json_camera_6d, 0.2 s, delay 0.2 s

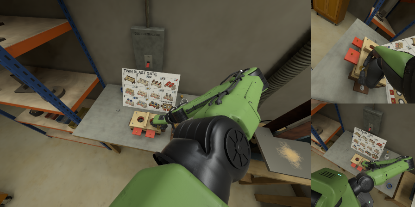R 19 159 688, 0 62 79, -94 -26 21, 7, tips 18 31 106, 18 62 108, 7 44 64, -10 42 58. Base. Head -49 52. Camera 706, 0 -62 -78
{"arm": {"position": [0.019, 0.159, 0.688], "rotation": [-0.336, 0.740, -0.582, -0.942, -0.264, 0.208], "gripper": 0.007, "thumb": [0.018, 0.031, 0.106], "index": [0.018, 0.062, 0.108], "middle": [0.007, 0.044, 0.064], "ring": [-0.010, 0.042, 0.058]}, "base": [0.000, 0.000, 0.000], "head": [-0.849, 0.900]}

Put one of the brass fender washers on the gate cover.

{"arm": {"position": [0.019, 0.160, 0.689], "rotation": [-0.336, 0.741, -0.582, -0.942, -0.263, 0.209], "gripper": 0.012, "thumb": [0.018, 0.027, 0.107], "index": [0.018, 0.066, 0.108], "middle": [0.007, 0.044, 0.064], "ring": [-0.010, 0.042, 0.058]}, "base": [0.000, 0.000, -0.001], "head": [-0.849, 0.900]}
